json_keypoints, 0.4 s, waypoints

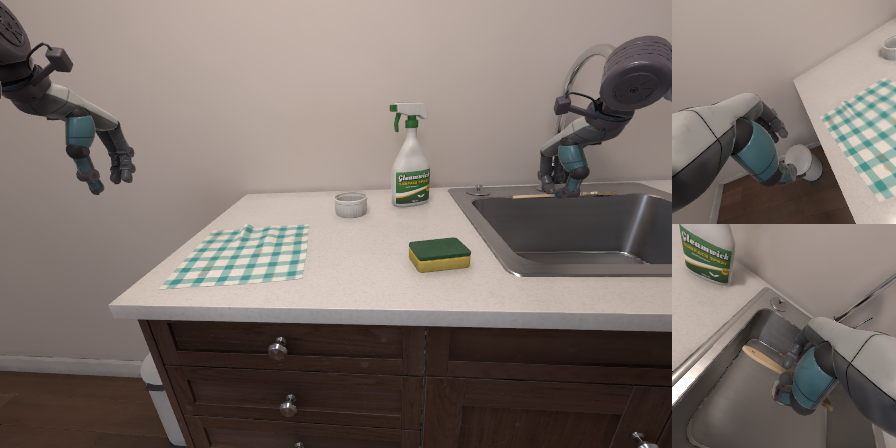R 519 -646 977, -6 5 -100, 71 -70 -8, 1, tips 24 42 132, 27 71 136, 9 55 79. L 1028 85 1094, 1 0 -100, -78 62 0, 52, tips 22 -22 153, 30 -94 155, 6 -95 154. Camera 306 100 1210, 74 -55 -38, -62 -78 -7
{"right": {"points": [525.9, -651.5, 1096.4, 511.2, -638.2, 977.6, 526.2, -653.0, 975.9], "thumb": [24.5, 41.5, 131.9], "index": [26.9, 71.1, 136.1], "middle": [8.6, 55.0, 79.0]}, "left": {"points": [1027.3, 84.5, 1214.4, 999.7, 107.2, 1094.2, 1056.5, 62.3, 1094.5], "thumb": [21.6, -21.6, 153.0], "index": [29.7, -94.1, 154.6], "middle": [5.9, -94.5, 154.4]}}

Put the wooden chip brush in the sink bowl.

{"right": {"points": [525.1, -678.0, 947.3, 499.5, -653.8, 832.1, 513.4, -667.5, 827.9], "thumb": [25.0, 45.9, 130.6], "index": [27.8, 65.6, 133.2], "middle": [8.6, 55.1, 78.9]}, "left": {"points": [1028.3, 83.7, 1212.9, 1000.4, 106.7, 1092.8, 1057.6, 61.4, 1093.0], "thumb": [21.7, -21.4, 153.0], "index": [29.7, -94.3, 154.9]}}
